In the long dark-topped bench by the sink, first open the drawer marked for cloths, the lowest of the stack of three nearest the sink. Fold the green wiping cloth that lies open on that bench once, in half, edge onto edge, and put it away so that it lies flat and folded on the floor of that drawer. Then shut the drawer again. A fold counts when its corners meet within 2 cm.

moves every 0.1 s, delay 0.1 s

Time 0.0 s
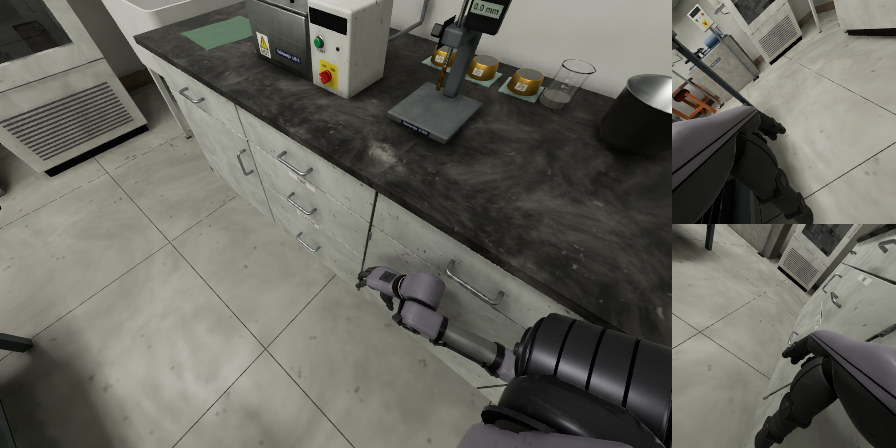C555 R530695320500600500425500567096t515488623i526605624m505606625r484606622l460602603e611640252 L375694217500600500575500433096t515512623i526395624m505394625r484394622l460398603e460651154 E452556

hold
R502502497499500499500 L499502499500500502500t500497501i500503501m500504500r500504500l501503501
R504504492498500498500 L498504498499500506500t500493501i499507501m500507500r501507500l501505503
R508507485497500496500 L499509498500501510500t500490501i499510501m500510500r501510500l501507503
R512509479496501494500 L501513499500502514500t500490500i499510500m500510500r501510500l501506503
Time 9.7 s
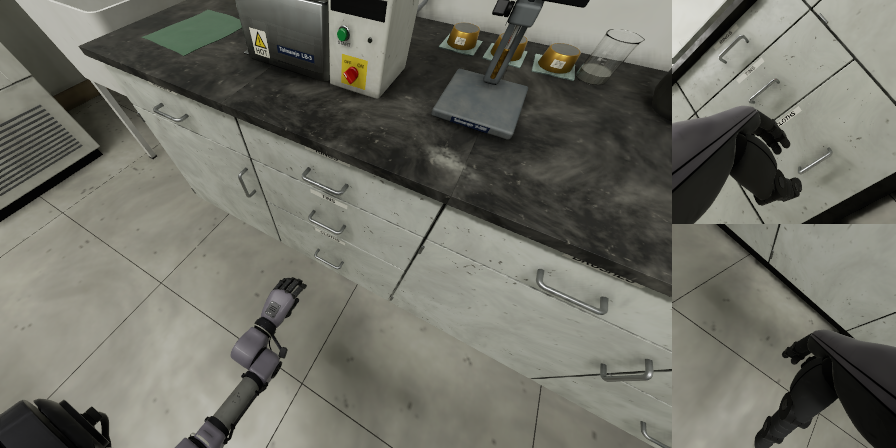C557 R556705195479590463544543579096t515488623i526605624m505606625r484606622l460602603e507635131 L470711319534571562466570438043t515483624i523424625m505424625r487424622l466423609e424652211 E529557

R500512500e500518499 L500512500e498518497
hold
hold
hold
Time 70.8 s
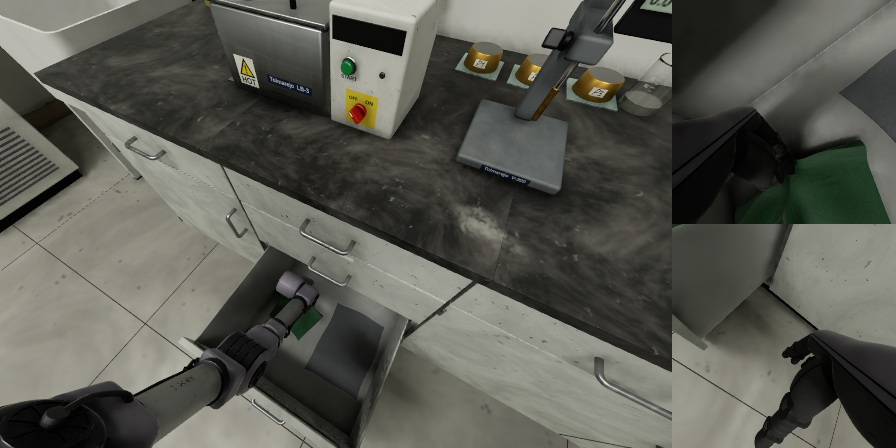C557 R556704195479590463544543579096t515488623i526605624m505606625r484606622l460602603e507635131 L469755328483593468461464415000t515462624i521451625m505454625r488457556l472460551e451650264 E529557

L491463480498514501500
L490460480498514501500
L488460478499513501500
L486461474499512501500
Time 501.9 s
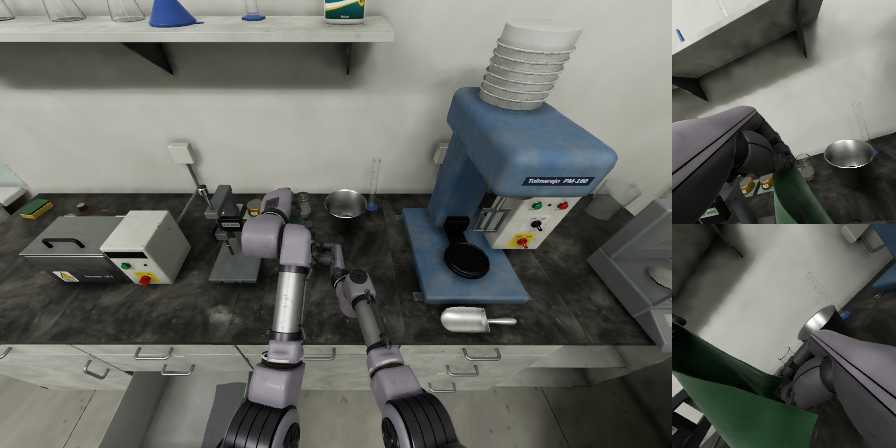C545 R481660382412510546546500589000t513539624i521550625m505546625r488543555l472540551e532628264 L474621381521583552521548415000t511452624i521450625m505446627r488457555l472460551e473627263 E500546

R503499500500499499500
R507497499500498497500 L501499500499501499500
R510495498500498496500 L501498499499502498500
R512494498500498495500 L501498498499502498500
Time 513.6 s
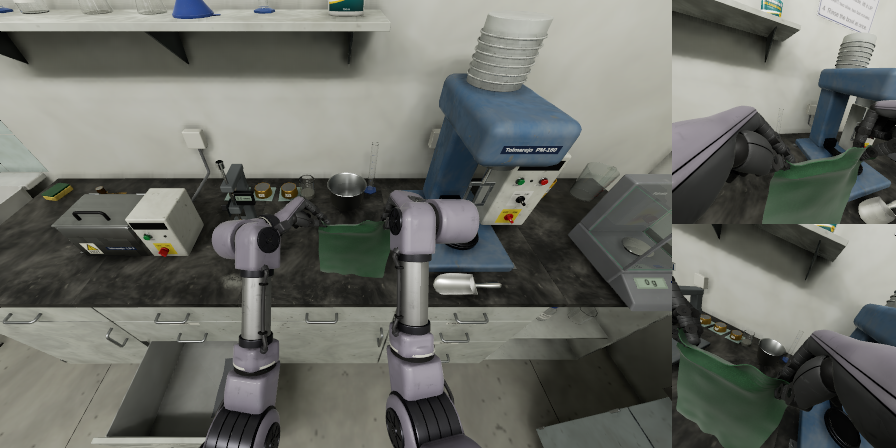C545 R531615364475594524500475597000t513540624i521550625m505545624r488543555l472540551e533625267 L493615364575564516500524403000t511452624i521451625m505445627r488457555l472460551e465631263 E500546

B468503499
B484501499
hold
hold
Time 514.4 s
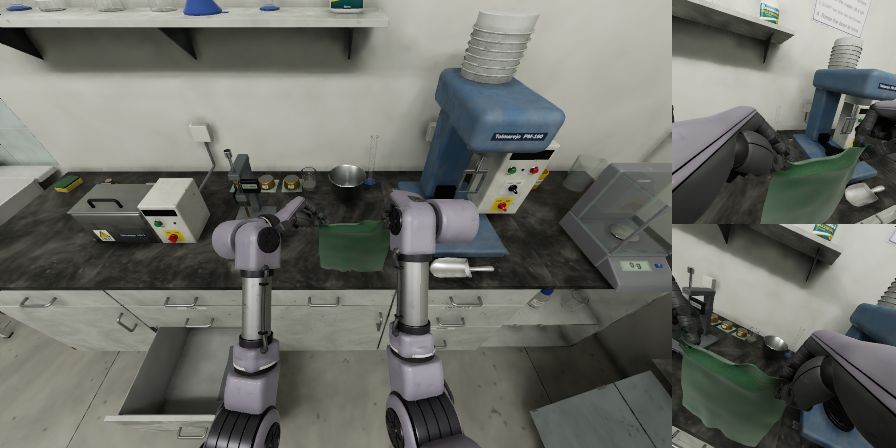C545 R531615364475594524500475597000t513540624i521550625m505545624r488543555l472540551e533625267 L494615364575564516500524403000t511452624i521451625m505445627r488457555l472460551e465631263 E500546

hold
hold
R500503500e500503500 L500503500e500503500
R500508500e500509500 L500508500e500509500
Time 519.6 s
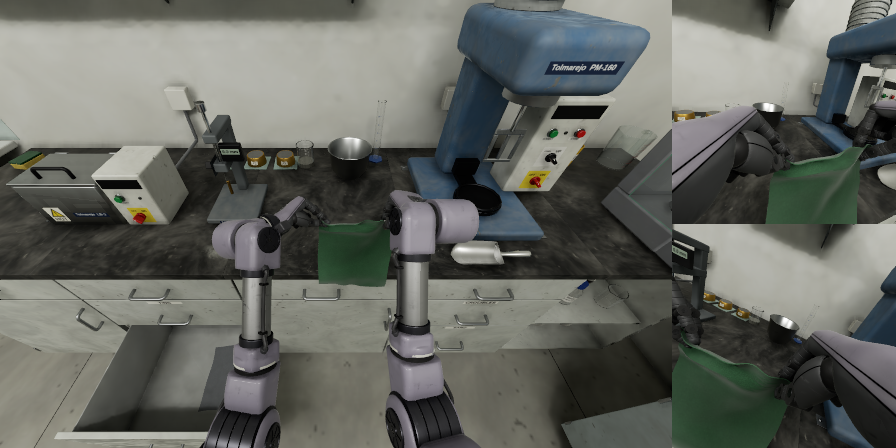C545 R531615364475594524500475597000t513540624i521550625m505545624r488543555l472540551e533625267 L494615364575564516500524403000t511452624i521451625m505445627r488457555l472460551e465631263 E500546

hold
hold
hold
R500506510502500500500 L500506510502500500500
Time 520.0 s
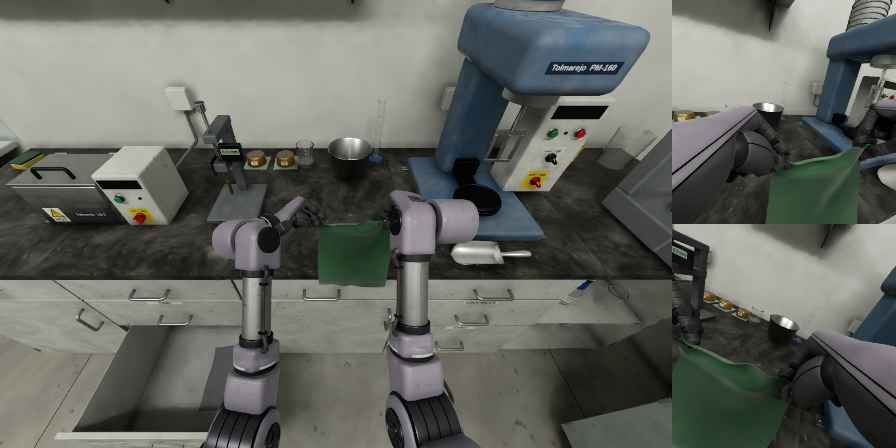C545 R531615364475594524500475597000t513540624i521550625m505545624r488543555l472540551e533625267 L494615364575564516500524403000t511452624i521451625m505445627r488457555l472460551e465631263 E500546

R500513520503500500500 L500513521504500500500
R500516526504500500500 L500516526505500500500
R500516527505500500500 L500516527505500499500
R500517526505500500500 L501515527505500499500
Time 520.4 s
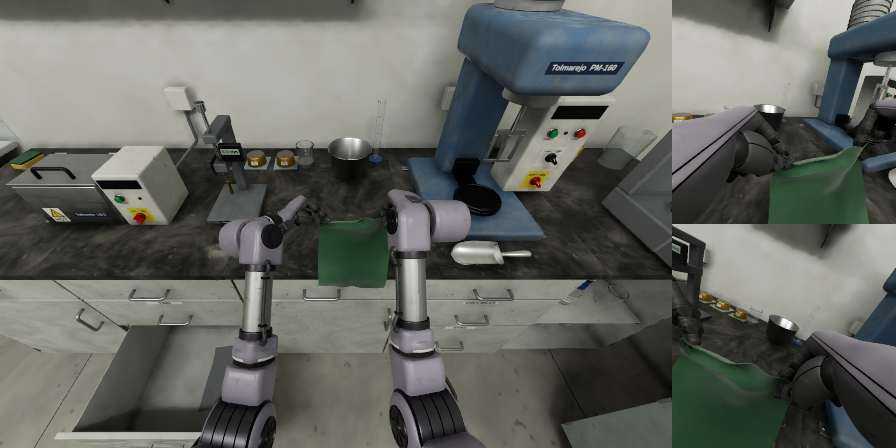C545 R531619371475593527500472596000t513540624i521550625m505545624r488543555l472540551e535625268 L494619371575564519500529404000t511452624i521451625m505445627r488457555l472460551e463629265 E500546

R501517526505501500500 L501516527505500500500
R501515527506501500500 L501514527506500500500
R500513526506500500500 L500513525506499500500m500525484
R500513525505500500500 L499513525505499500500
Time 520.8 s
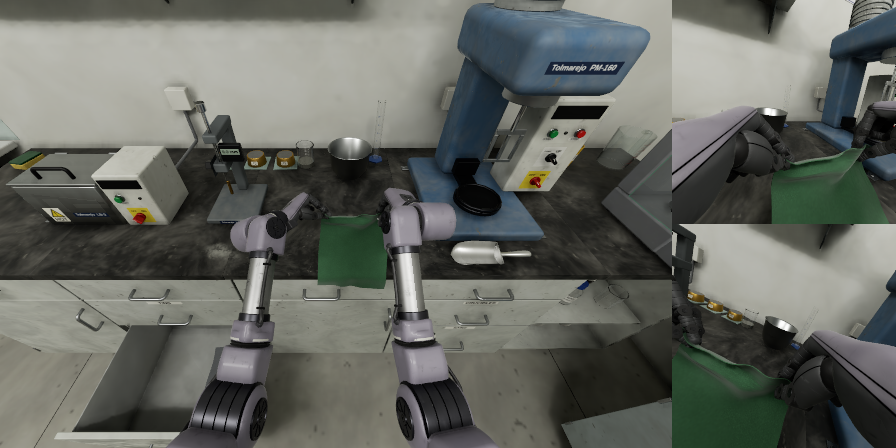C545 R531625382475591534500465594000t513540624i521550625m505545624r488543555l472540551e538623270 L494625383575562522499535406000t511452624i521451625m505445627r488457555l472460551e459624270 E500546

R500512524505500500500 L500512524504500500500
R500512524505500500500 L500511524505500500500
R500510521505500500500 L500510521504499500500i498523488
R500506512 L500507512502499500500
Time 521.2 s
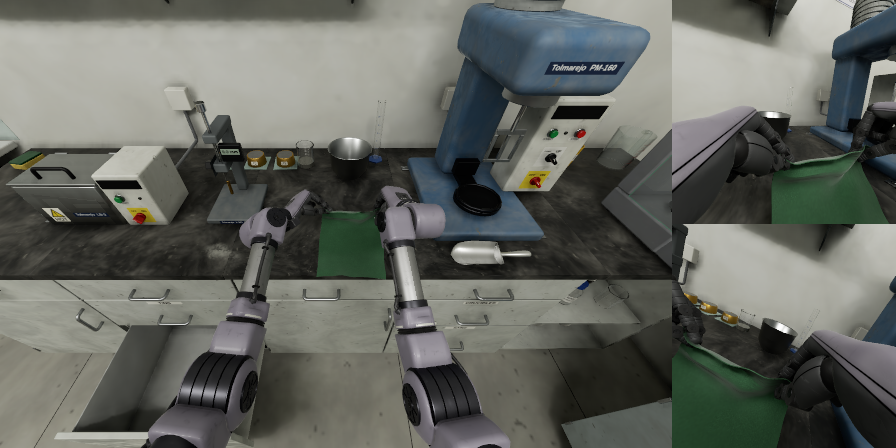C545 R531631393475588540500459591000t513540624i521550625m505545624r488543555l472540551e540618274 L494630393575560527499542409000t511452624i521451625m505445627r488457555l472460551e456613277 E500546

L500503504
hold
hold
hold
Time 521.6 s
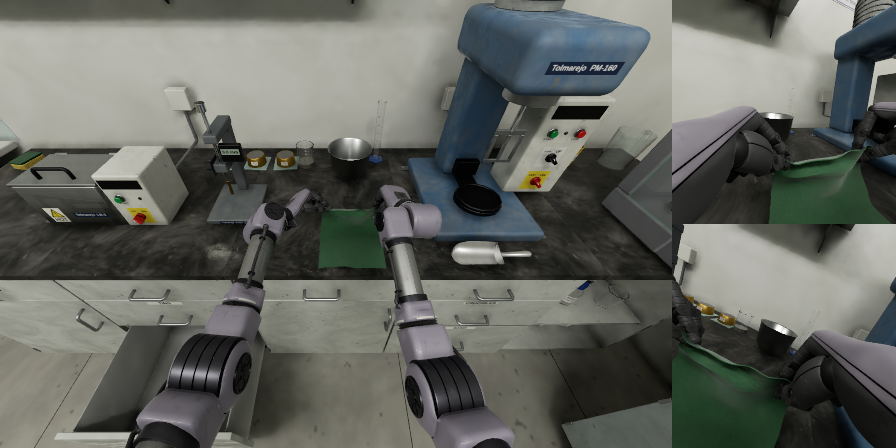C545 R531632396475587542500457590000t513540624i521550625m505545624r488543555l472540551e541616275 L494632396575559528500543410000t511452624i521451625m505445627r488457555l472460551e455607281 E500546

hold
R500501490502500500500 L501502490502500500500
R500503480504500500500 L501504480504500500500
R500508473504500499500 L501508473504500500500
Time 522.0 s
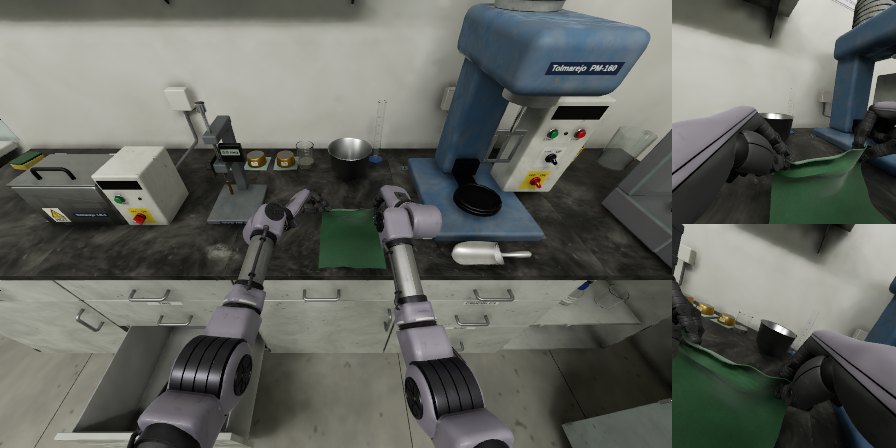C545 R531632395475587543500456590000t513540624i521550625m505545624r488543555l472540551e541618273 L494632396575559529500544410000t511452624i521451625m505445627r488457555l472460551e455611279 E500546

R499508474504500499500 L500508473504500500500
R499508477504500500500 L499508477504500500500
R500509479504500500500 L500509478504501499500
R500513479504500500500 L501512478504501499500
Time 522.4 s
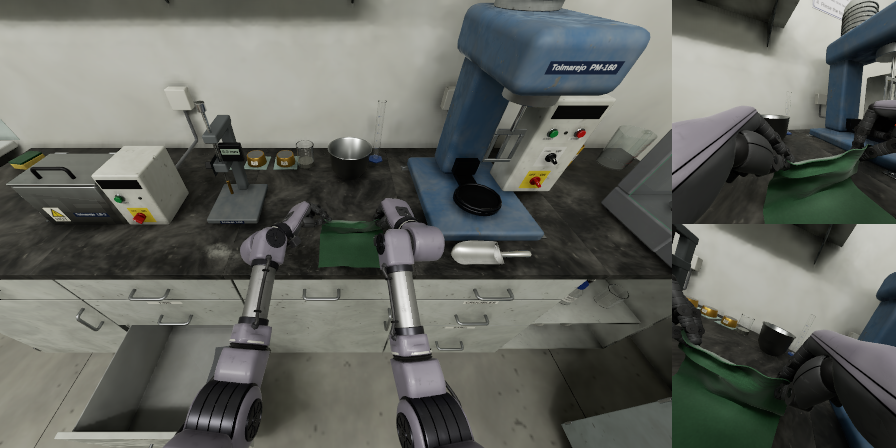C545 R531635385476584548500450587000t513540624i521550625m505545624r488543555l472540551e538630264 L494635385575558533500549413000t511452624i521451625m505445627r488457555l472460551e458627268 E500546

R500514480504500500500 L500515480504500500500
R500516482503500500500 L500516482504500500500
R501516484503500500500 L501517484504500500500
R500517487503500500500 L501516487
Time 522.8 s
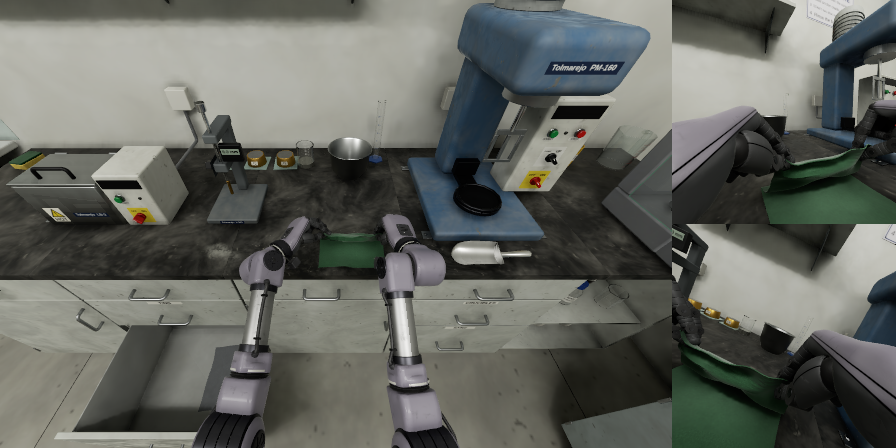C545 R531639378476582552500446584000t513540624i521550625m505545624r488543555l472540551e536638255 L494640378575556535500554416000t511452624i521451625m505445627r488457555l472460551e458636259 E500546

R500516490 L500516490502501500500
R500515492501500500500 L500516492
R500513494 L499514494
R500509497
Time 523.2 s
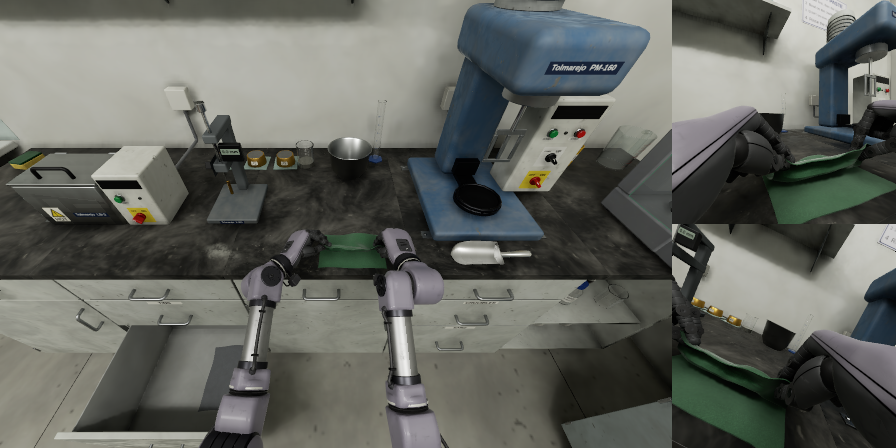C545 R531647372476580555500443582000t513540624i521549625m505545624r488543555l472540551e535643248 L494647372575555537499557418000t511452624i521451625m505445627r488457555l472460551e458641254 E500546

L500503499
hold
hold
L500500500
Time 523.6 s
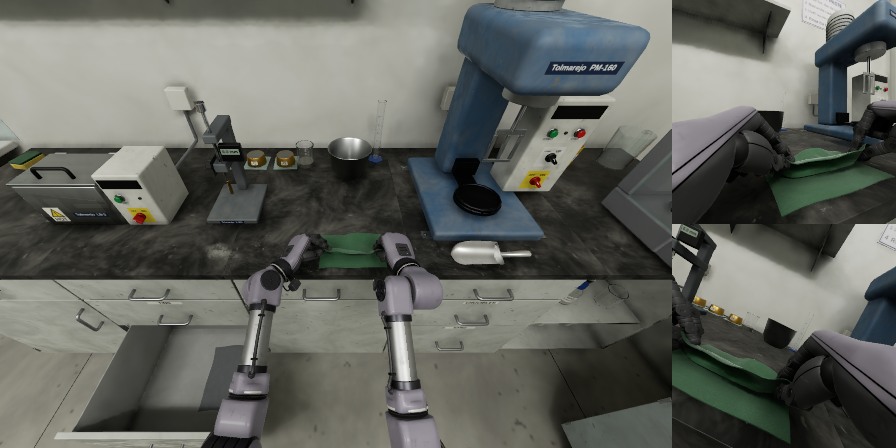C545 R531649371476580555500443582000t513540624i521549625m505545624r488543555l472540551e535643247 L494649371575555537499557418000t511452624i521451625m505445627r488457555l472460551e458642253 E500546

hold
hold
hold
R500500500
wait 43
R500500499t507540478i498478489m500484489r500500501 L499500499t510463478i498520490m500522487r500500501
R501500497t504520491i500495497m500501497r500499504l500499503 L499500497t506485492i500504497m500507493r500501504l500501503
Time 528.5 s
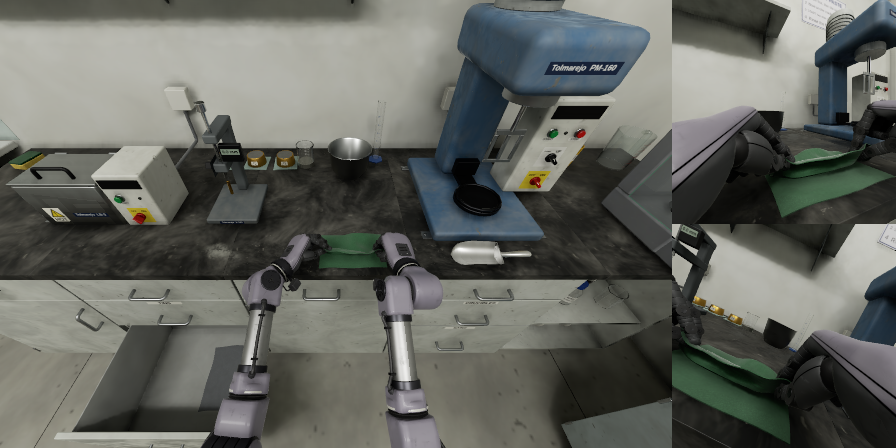C545 R531649371476580555500443582000t513540624i521549625m505545624r488543555l472540551e535643247 L494649371575555537499557418000t511452624i521451625m505445627r488457555l472460551e458641253 E500546

R501500496t502492499i502516501m500517501r500500507l500499505 L499500496500499499500t503515501i502483501m500488498r500501505l500501504
R501501496t502479501i502522501m500527502r500498508l501498507 L500500496t503524501i502474500m500481498r500503507l501503506
R500501497t500474501i502524499m500528502r500498506l500498506 L500501497t504533501i502475500m500481499r500502507l500502506
R500500497t500484501i501514499m500516501 L500500497t502521500i501486499m500489500
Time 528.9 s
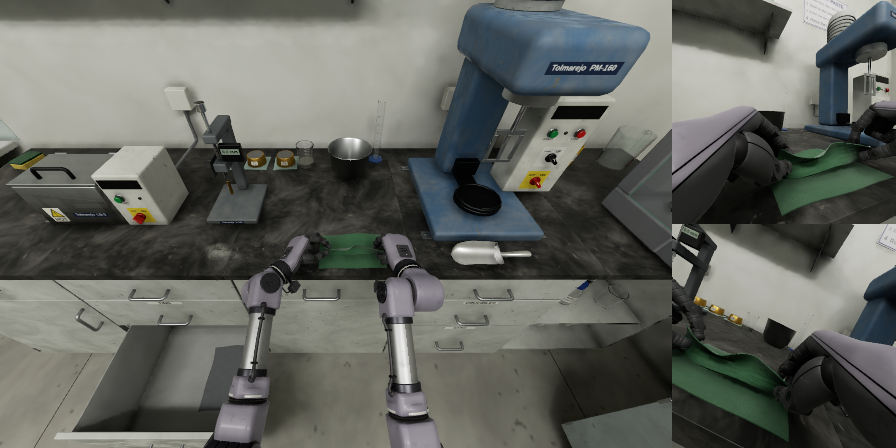C545 R532649370476580555500443582014t515533624i522563626m505561625r488542562l473539556e535644246 L494649370575554538500557418013t513463624i522437626m505435625r489459561l473462555e458643252 E500546

R500500497t500495500i500505499m500505500 L498499496t501508500i500497500m500497500
R502500496500499500500m500499500r500500501 L496499495
R506500495t500501500i500499500 L492500494499500500500
R510498493 L488499493t500499500
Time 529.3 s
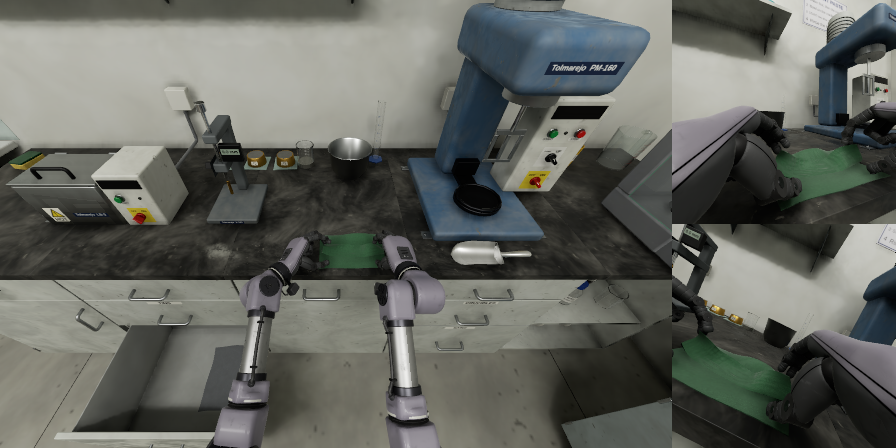C545 R532649369476580555500443582043t515518625i523576625m505576626r489540566l473537560e535645245 L493649368575554538500557418043t515483624i523424625m505424625r489460566l473463560e458644250 E500546

R513498493 L486498492
R514498492 L485497491
R514498492 L485496491500500501500
R514496492 L484492490499499502500
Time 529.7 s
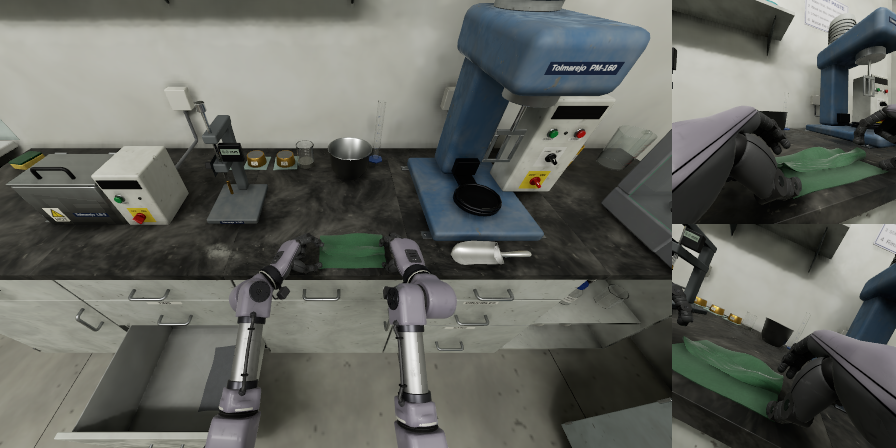C545 R537649366475580555500443582042t515518625i523575625m505575625r489540566l473537560e538647243 L487648365575554537500556417042t515482624i523425625m505424625r489460566l473463560e454646247 E500546

R516490491498501499500 L485485490498497505500
R517482490497502498500 L487478491496495508500
R517475491496502497500 L489474492496494510500
R516472492495502497500 L489474493496494510500
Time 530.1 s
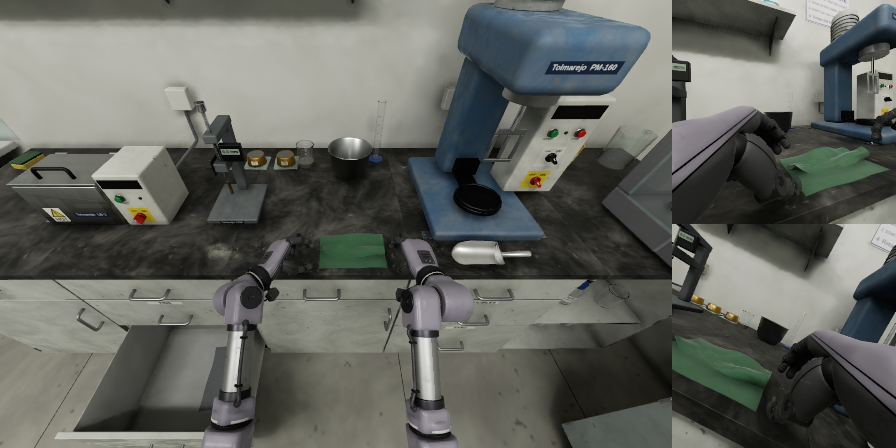C545 R543644362477581554500445584042t515518625i523575625m505575625r489540566l473537560e542648242 L481643361570561538500553415042t515482624i523425625m505424625r489460566l473463560e454648244 E500546

R514472492494502497500 L489476493496494509500
R511477493495501497500 L490480494496495508500
R507486496497501498500 L494488496
L498495499499499502500
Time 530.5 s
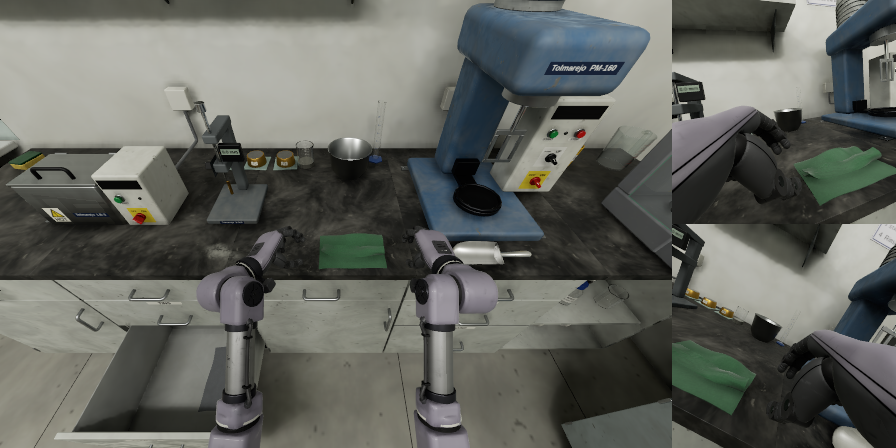C545 R549634358482586548500451587042t515518625i523575625m505575625r489540566l473537560e544646246 L476634358558571540501549413042t515482624i523425625m505424625r489460566l473463560e459646246 E500546

R500500500
hold
R499500501499500501500t500498500i500502500m500502500 L501500501499500499500t500502500i500498500m500498500
R494501504496499503500t500495500i500505500m500505500 L506501504496501498500t500505500i501494500m500495500
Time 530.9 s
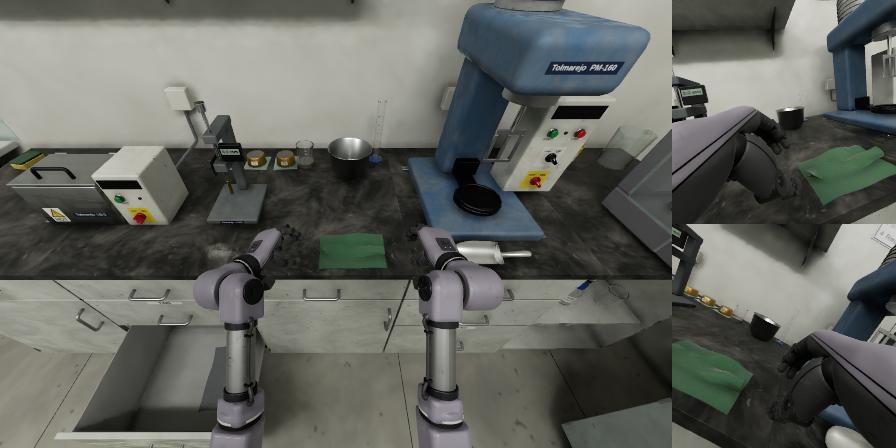C545 R550632358483586547500452588042t515518625i523575625m505575625r489540566l473537560e545646247 L475632358556573540501548412042t515482624i523425625m505424625r489460566l473463560e459646246 E500546

R488501507491499504500t500492500i501508500m500508500 L512502508492502497500t500509500i501491500m500492500
R485501509488499506500t500490500i501510500m500510500 L516502511488502495500t500511500i501490500m500490500
R484501510487498507500t500489500i501511500m500511500 L517501512487501494500t500511500i501490500m500489500
R484502510487498507500t500490500i501510500m500510500 L517502512487501494500t500510500i501491500m500491500
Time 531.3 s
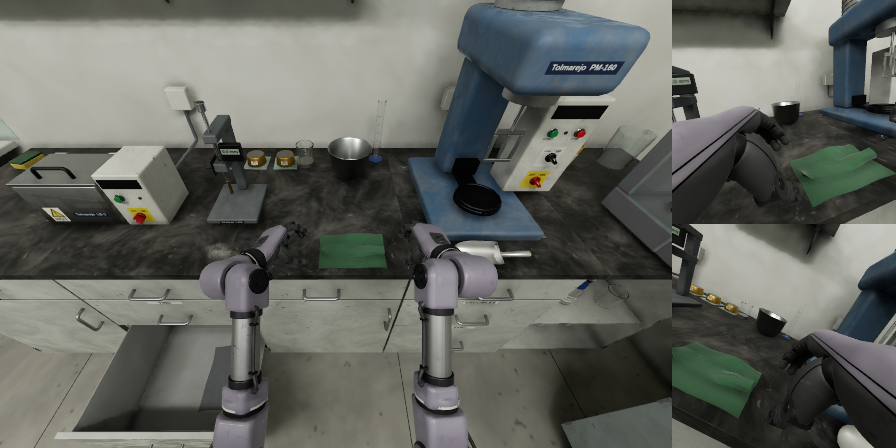C545 R546633360477590537502462593058t515511625i524584625m505584626r489540566l473537560e544642252 L479633360560574531501538407059t515490624i524416625m505416625r489460566l473463560e461643251 E500546

R483503510486498507500 L518504512486502495500t500506500
R482503511486498506500i500502500 L517503512486502495500
R482502511486498507500 L517502512486501495500m500499500
R483502510487499507500 L517503512487501494500
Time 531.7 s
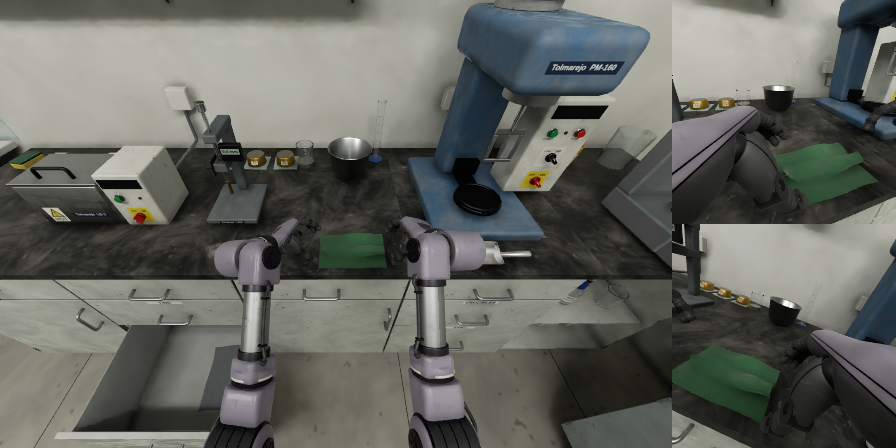C545 R538634363467593518502482598077t515501625i525593625m505593626r489540566l473537560e543634261 L487634365567573514501518402077t515500624i525407625m505407625r489460566l473463560e462635259 E500546

R484504510487499507500 L517506511487502494500
R486511511489498505500 L513512513490501496500
R489518513491499504500 L509518514493501497500
R494523512 L505523512
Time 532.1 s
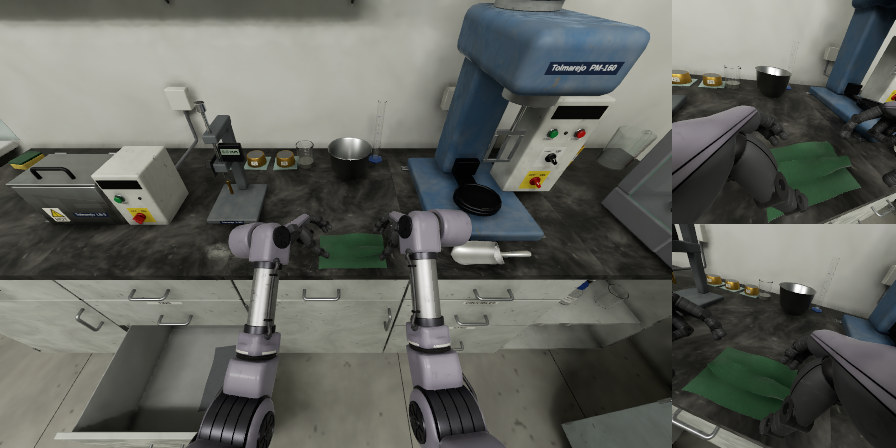C545 R531636367458591500500500600078t515500625i525593625m505594626r489540566l473537560e543626269 L494637369572569500500501400078t515500624i525407625m505407625r489460566l473463560e462628266 E500546

R498521510499500501500 L501521509
R500514505 L500513504500499500500
hold
R501500500
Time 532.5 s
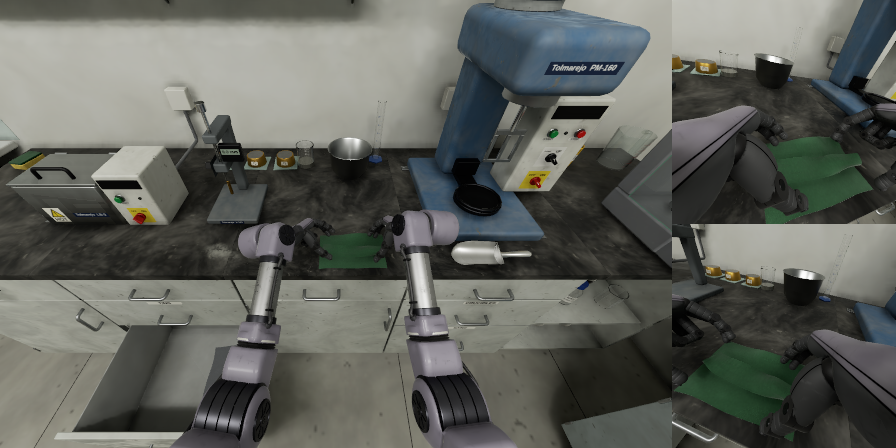C545 R529645371456590495500505600078t515500625i525593625m505594626r489540566l473537560e544623271 L495645373573568497499497400078t515500624i525407625m505407625r489460566l473463560e461625269 E500546

hold
R500501500 L500502500
R500506500 L500507501
R500512500 L500513501
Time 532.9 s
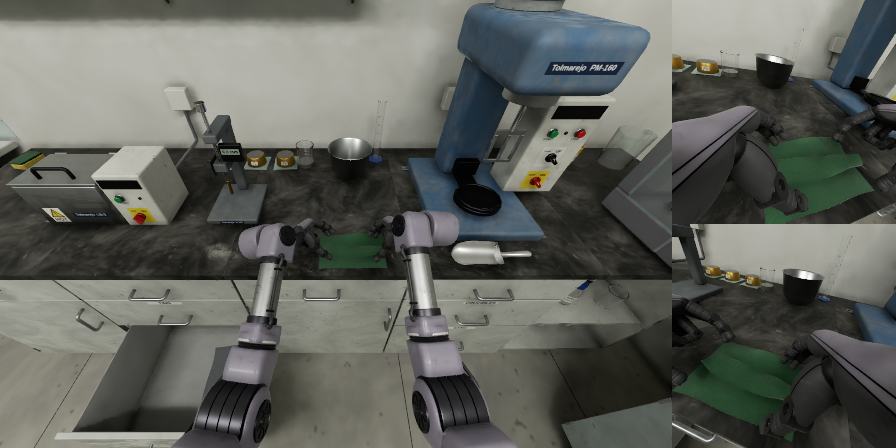C545 R529645371456590496500505600078t515500625i525593625m505594626r489540566l473537560e544623271 L495645373573568498500497400078t515500624i525407625m505407625r489460566l473463560e461625269 E500546

R500515499 L499515500500500501500
R500515498 L499516499
R500510494 L500511494
R500505489499501499500 L500506489
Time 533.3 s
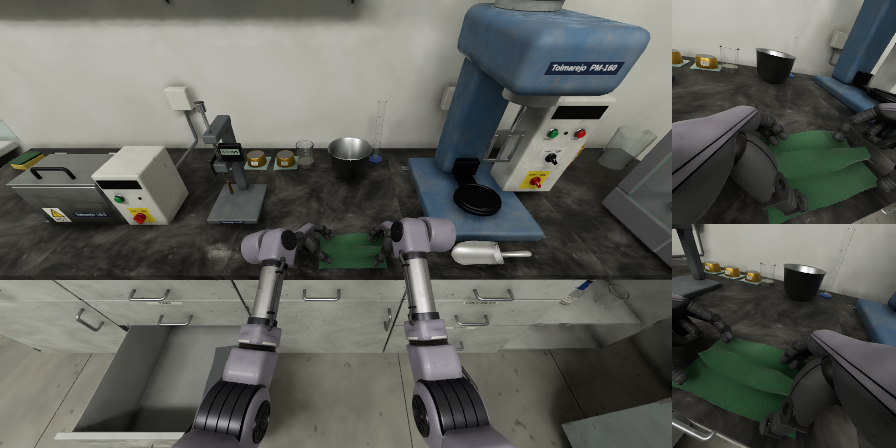C545 R529650371456590496500505600078t515500625i525593625m505594626r489540566l473537560e544625270 L495651373573568498499497400078t515500624i525407625m505407625r489460566l473463560e461626269 E500546

R500502486 L500502485
R500501485500500500500 L500502483499500500500
R500501485 L500501483
R500500485 L500501482m500501501
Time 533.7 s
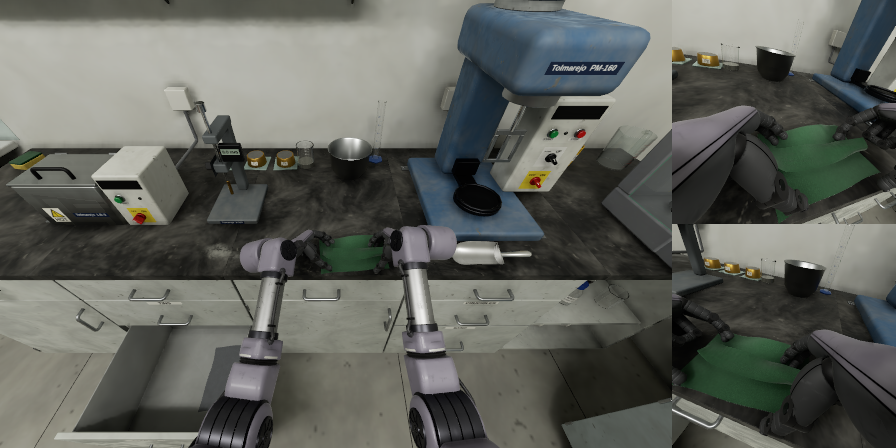C545 R529652366457590496501505600078t515500625i525593625m505594626r489540566l473537560e543630266 L495652368573568498500498400078t515500624i525407625m505406625r489460566l473463560e462631264 E500546

R501500484 L500501482
R501500482 L499501481
R502500481 L499501480m500502500
R502499481 L498501479
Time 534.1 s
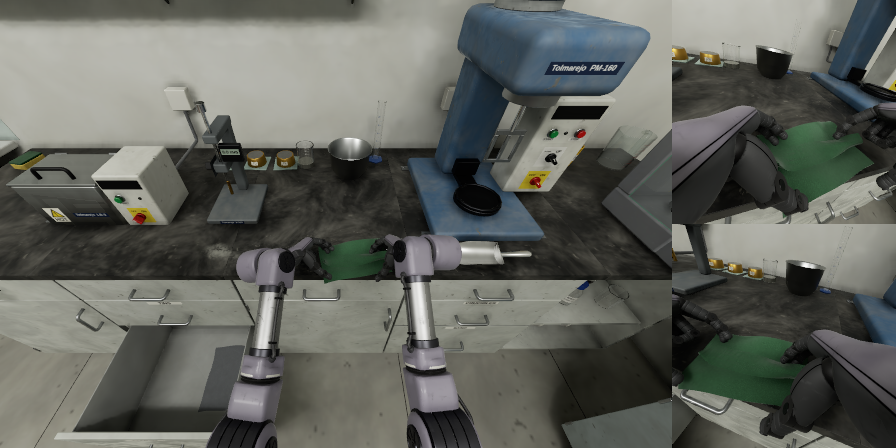C545 R530652360457590496501505600078t515500625i525593625m505594626r489540566l473537560e542635261 L495652362573569498500497400079t515500624i525407625m505406626r489460566l473463560e464636258 E500546

R504497482 L497499479m500502500
R506494483 L495495481
R509490486 L492489484
R511486489 L489484487
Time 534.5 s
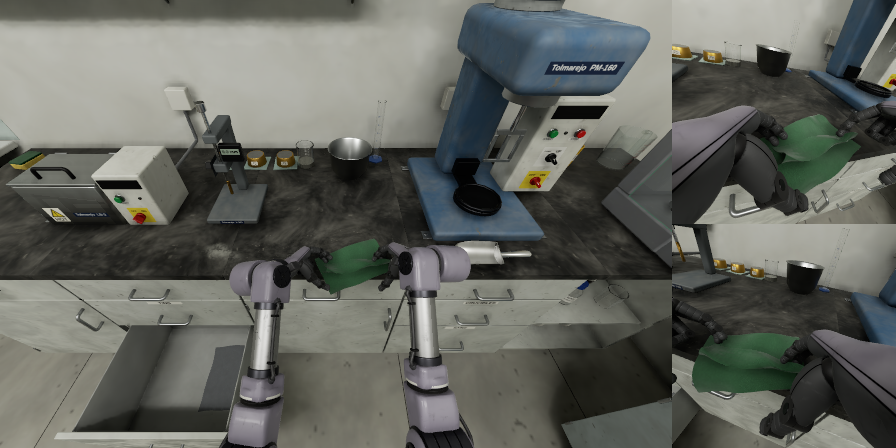C545 R531650351457590496501505600078t515500625i525593625m505594626r489540566l473537560e542639256 L493651352573569498500497400078t515500624i525407625m505407626r489460566l473463560e465641251 E500546

R511484490 L487482490m500499500
R510486491 L489484491
R506491494 L493490494
hold
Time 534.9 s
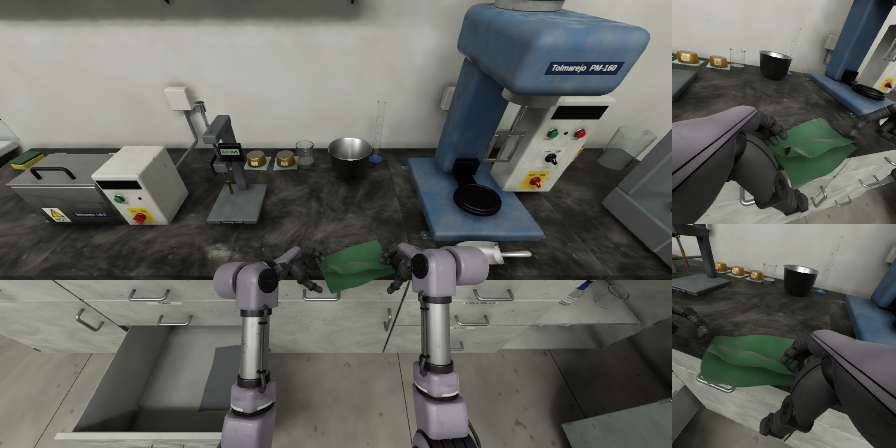C545 R536644347457590496501505600078t515500625i525593625m505594626r489540566l473537560e545640255 L489644347573569498500497400078t515500624i525407625m505407626r489460566l473463560e463643249 E500546

hold
R500500501
L500500500
hold
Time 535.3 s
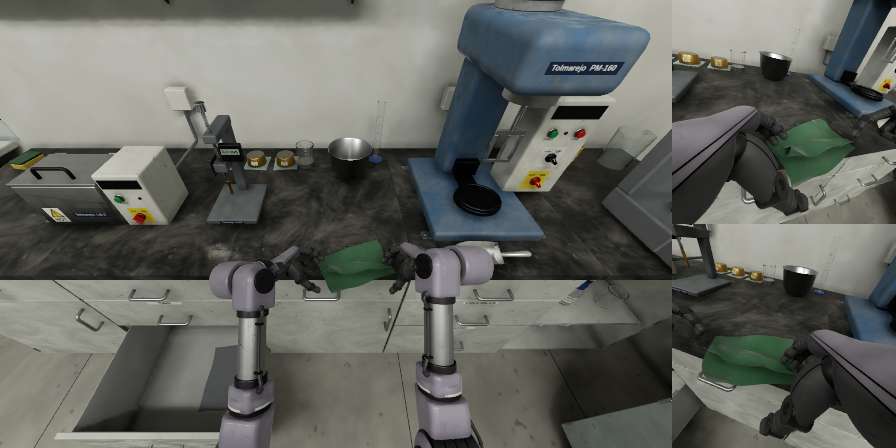C545 R536643346457590496500505600078t515500625i525593625m505594626r489540566l473537560e545640255 L488643347573569497500497400078t515500624i525407625m505407626r489460566l473463560e463643250 E500546

hold
hold
hold
L504499512500500502500
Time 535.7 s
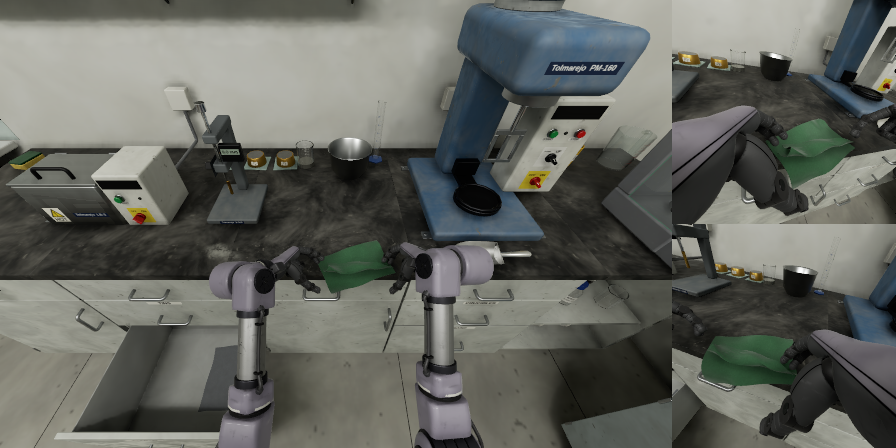C545 R536643346457590496500505600078t515500625i525593625m505594626r489540566l473537560e545640255 L488643347573569497500497400078t515500624i525407625m505407626r489460566l473463560e463643250 E500546

L508500524500500504500
L513503526501501504500
L515508518501500503500
L515513509
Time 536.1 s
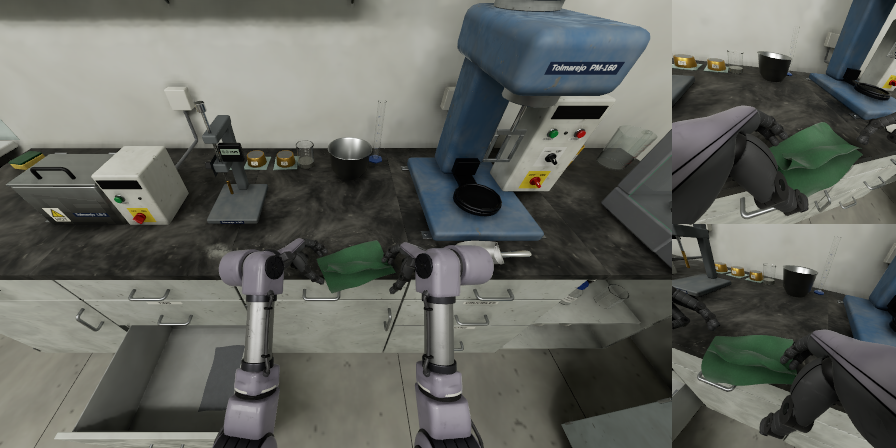C545 R536643346457590496500505600078t515500625i525593625m505594626r489540566l473537560e545640255 L491644354570571497499497400078t515500624i525407625m505407626r489460566l473463560e464638255 E500546

L514515503
L509514501
L503512501
L500509503
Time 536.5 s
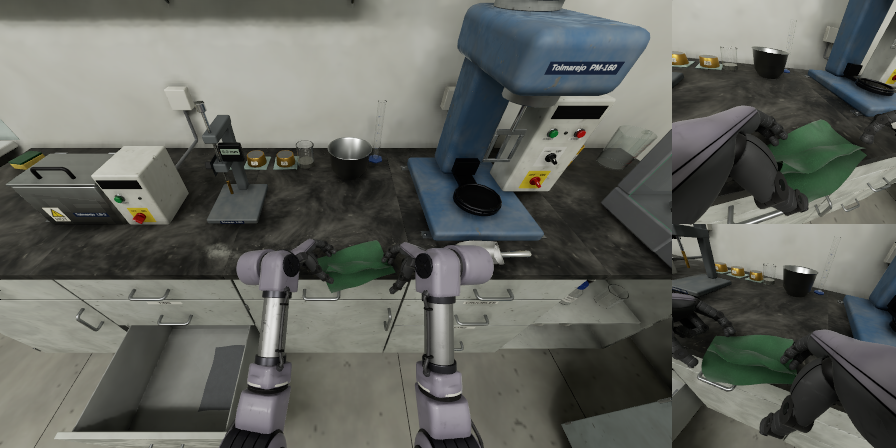C545 R536644346457590496500505600078t515500625i525593625m505594626r489540566l473537560e545640255 L497649357569572497499497400078t515500624i525407625m505407626r489460566l473463560e468637255 E500546

L500506506
L500503511500500502500
L500502517500500503500
L501502521500500504500
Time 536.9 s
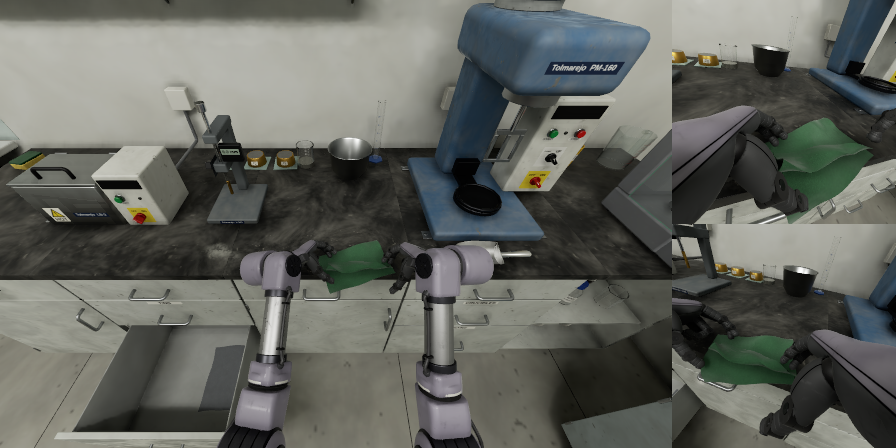C545 R536644346457590496500505600078t515500625i525593625m505594626r489540566l473537560e545640255 L497652359569573498499498400077t515500624i525407625m505408625r489460566l473463560e467636257 E500546

L501502523501500504500m500498500
L502502524501500505500
L502502525500500505500m500497500
L502501525500500505500
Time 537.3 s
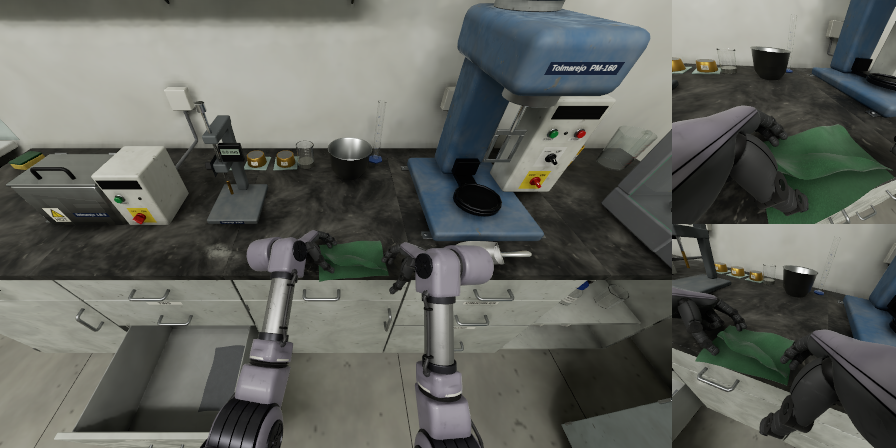C545 R536644346457590496500505600078t515500625i525593625m505594626r489540566l473537560e545640255 L497652369564577499499499400077t515500624i525407625m505408625r489460566l473463560e466629265 E500546

L502501524500500505500
L501497519500499504500
L501493514500499503500
L500488508
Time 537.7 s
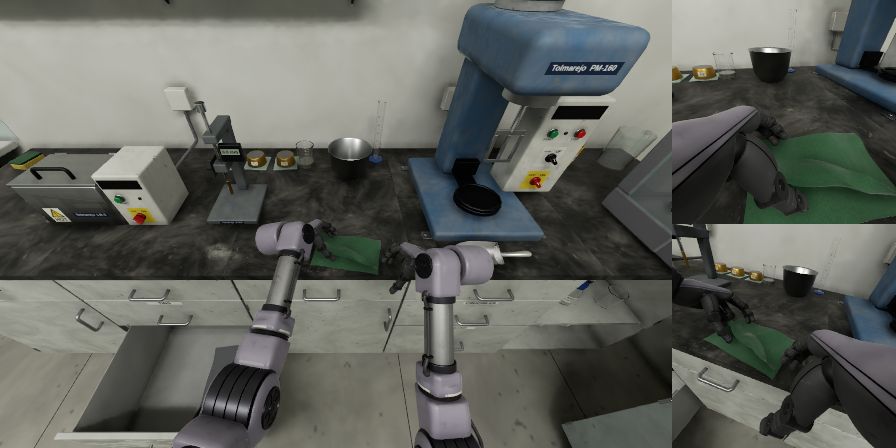C545 R536643346457590496500505600078t515500625i525593625m505594626r489540566l473537560e545640255 L498652378559581499499499400078t515500624i525407625m505406625r489460566l473463560e465617273 E500546

L500485503m500501500
L500489501
hold
hold
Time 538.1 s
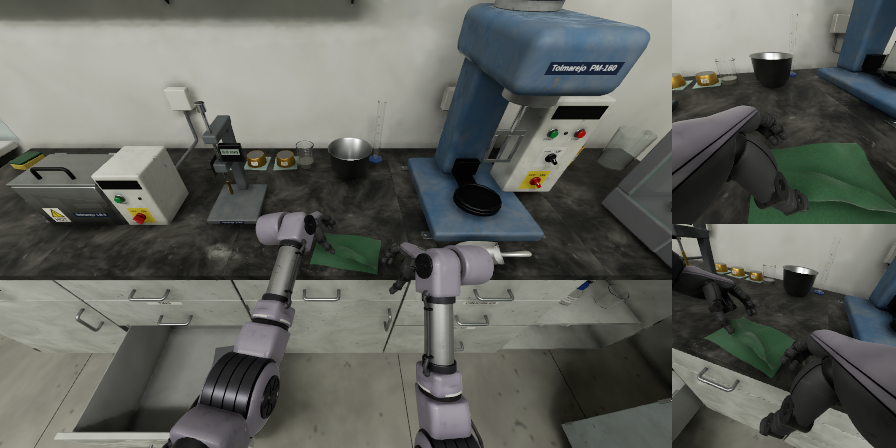C545 R536643346457590496500505600078t515500625i525593625m505594626r489540566l473537560e545640255 L498647381558581499500500400078t515500624i525407625m505406625r489460566l473463560e465613275 E500546

hold
B496500500
B487500500
B478500500
L500502496500500500500 B479500500
